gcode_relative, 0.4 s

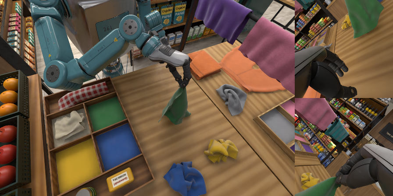R 650 -66 1042, 52 11 -85, 83 18 53, 0, tips 14 41 125, 20 51 126, 4 49 126. L 426 119 853, 9 0 -100, -99 -4 -9, 38, tips 15 -20 125, 21 -73 125, 4 -73 126. Base. Camera 766 -352 1379, -37 39 -85, 68 74 4

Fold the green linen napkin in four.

T1 G91 G1 X16.2 Y47.8 Z0.0 A0.2 B0.0 C4.0 S0.0
T2 G91 G1 X3.5 Y31.6 Z0.0 A0.2 B0.1 C3.7 S38.2
M100 (base) -13.6 -0.7 -4.1
